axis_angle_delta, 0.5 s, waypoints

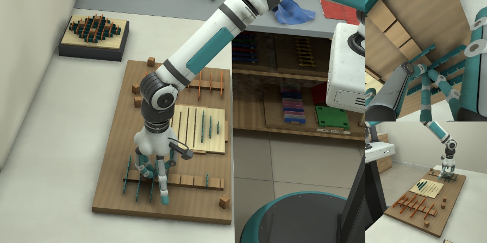R 549 421 54, 0 0 -100, 98 19 -1, 7, tips 0 -11 147, 111 -36 131, 8 9 147, -7 9 147, -113 -36 129. Camera 292 1443 1068, 15 -77 -63, -97 -25 7

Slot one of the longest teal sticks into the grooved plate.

position: 0.0 0.0 -0.3; rotation: 0.52 -0.86 -0.02 0.4; gripper: 0.5; thumb: 0.0 0.1 0.0; index: 0.2 -0.1 -0.3; middle: -0.1 -0.1 0.0; ring: 0.0 0.0 0.0; little: 0.0 0.0 0.0
